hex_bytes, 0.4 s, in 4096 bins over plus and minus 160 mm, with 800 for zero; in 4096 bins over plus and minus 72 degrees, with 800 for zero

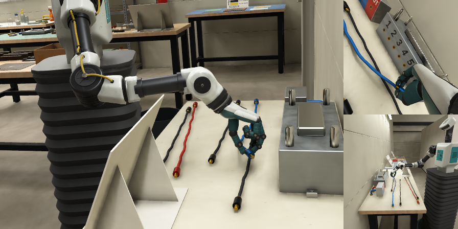R 166 463 1139, 6 98 -18, 99 -3 15, 10, tips 15 33 124, 23 57 125, 6 59 124, -10 40 61, -21 40 55. Base. Camera 521, -3 29 96, 100 9 0

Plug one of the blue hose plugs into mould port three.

A0980E7407E77E65AAFFF8088107F57FF7EE7FA80080080080180E7E17F87FF7E4800800800
